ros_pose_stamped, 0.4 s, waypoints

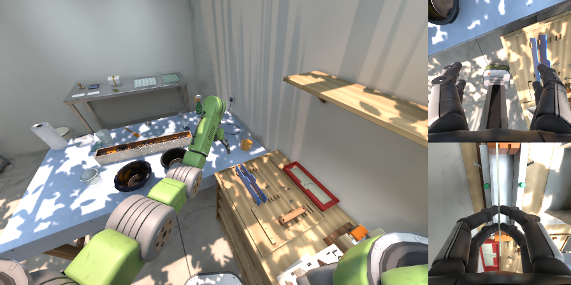R 132 -710 227, 0 0 -100, -35 94 0, 0, tips 19 -7 146, 18 6 146, -18 6 146, -18 -7 145. L 635 -38 293, 0 0 -100, 0 -100 0, 126, tips 18 74 147, 18 -74 147, -18 -74 147, -18 74 147. Base. Camera 116 -9 834, 73 -4 -68, -6 -100 0
right_pose: {position: {x: 0.1321, y: -0.7096, z: 0.2273}, orientation: {x: 0.177, y: -0.984, z: 0.000, w: 0.002}}
right_gripper: {position: 0.0000}
right_thumb: {thumb_x: 0.0187, thumb_y: -0.0072, thumb_z: 0.1455}
right_index: {index_x: 0.0184, index_y: 0.0059, index_z: 0.1460}
right_middle: {middle_x: -0.0184, middle_y: 0.0060, middle_z: 0.1457}
right_ring: {ring_x: -0.0184, ring_y: -0.0071, ring_z: 0.1455}
left_pose: {position: {x: 0.6353, y: -0.0380, z: 0.2931}, orientation: {x: -1.000, y: 0.000, z: 0.001, w: 0.001}}
left_gripper: {position: 0.1261}
left_thumb: {thumb_x: 0.0184, thumb_y: 0.0740, thumb_z: 0.1466}
left_index: {index_x: 0.0184, index_y: -0.0741, index_z: 0.1465}
left_middle: {middle_x: -0.0184, middle_y: -0.0741, middle_z: 0.1465}
left_ring: {ring_x: -0.0184, ring_y: 0.0741, ring_z: 0.1465}
base: {forward: 0.0000, left: 0.0000, turn_left: 0.000}

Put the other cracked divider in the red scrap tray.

right_pose: {position: {x: 0.1306, y: -0.6868, z: 0.2406}, orientation: {x: 0.176, y: -0.980, z: 0.091, w: -0.016}}
right_thumb: {thumb_x: 0.0188, thumb_y: 0.0090, thumb_z: 0.1367}
right_index: {index_x: 0.0184, index_y: -0.0180, index_z: 0.1322}
right_middle: {middle_x: -0.0184, middle_y: -0.0176, middle_z: 0.1319}
right_ring: {ring_x: -0.0184, ring_y: 0.0163, ring_z: 0.1319}
left_pose: {position: {x: 0.6351, y: -0.0375, z: 0.2932}, orientation: {x: -1.000, y: 0.000, z: 0.000, w: 0.000}}
